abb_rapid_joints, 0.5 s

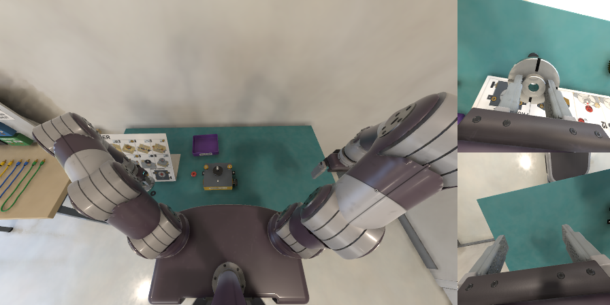R joints 45 -1 23 118 1 40 -45, 267 -391 306, 0 0 -100, 0 100 0, 94. L joints 45 31 35 96 1 17 -44, 310 438 115, -1 -1 -100, -3 100 -1, 40. Torso joints 858. Base. Head 0 57. Camera 12 1 861, 54 0 -84, 0 -100 0
T_ROB_R: MoveAbsJ [45.0,-0.9,22.7,118.5,0.6,39.7,-45.5], vmax, fine, tool0;
T_ROB_R: g_MoveTo 94.0;
T_ROB_L: MoveAbsJ [45.1,31.3,35.4,96.4,0.7,17.3,-44.3], vmax, fine, tool0;
T_ROB_L: g_MoveTo 39.7;
Set_torso [858.5];
Set_base [0.0,0.0,0.0];
Set_head [-0.1,57.0];

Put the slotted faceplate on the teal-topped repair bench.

T_ROB_R: MoveAbsJ [45.0,-0.8,22.7,118.4,0.5,39.5,-45.4], vmax, fine, tool0;
T_ROB_L: MoveAbsJ [55.6,46.6,31.7,81.1,-0.4,20.6,-53.7], vmax, fine, tool0;
T_ROB_L: g_MoveTo 31.9;
Set_base [0.1,-0.2,0.0];
